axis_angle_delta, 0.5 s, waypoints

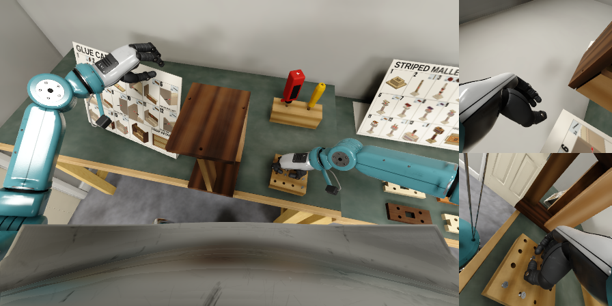R 352 -192 837, -1 0 -100, 37 93 -1, 9, tips 18 30 106, 18 64 108, 7 44 74. L 531 193 1125, 63 -42 -65, -32 62 -72, 21, tips 15 -29 124, 21 -64 126, 4 -65 125. Base. Head 0 62. Camera 95 0 1480, 47 0 -88, 0 -100 0

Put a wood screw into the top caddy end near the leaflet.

right position: 0.0 0.1 -0.5; gripper: 0.9; thumb: 0.0 0.0 0.0; index: 0.1 0.0 0.0; middle: 0.0 0.0 0.0
left position: 0.0 0.0 0.0; gripper: 2.1; thumb: 0.0 0.1 0.0; index: 0.0 0.0 0.0; middle: 0.0 0.0 0.0
base: 0.0 0.0 0.0
